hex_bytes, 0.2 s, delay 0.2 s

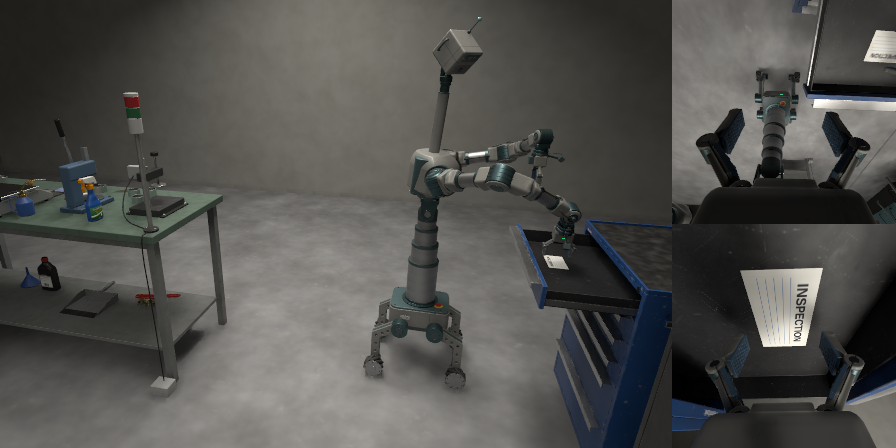R 938 769 1696, 7 95 29, -97 0 23, 88. L 940 541 2002, 0 100 0, -23 0 -97, 96. Base. Camera 776, 0 35 94, 100 -1 0

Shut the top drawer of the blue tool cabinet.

78B93865784A80F7ED606800800800800800800000800800800
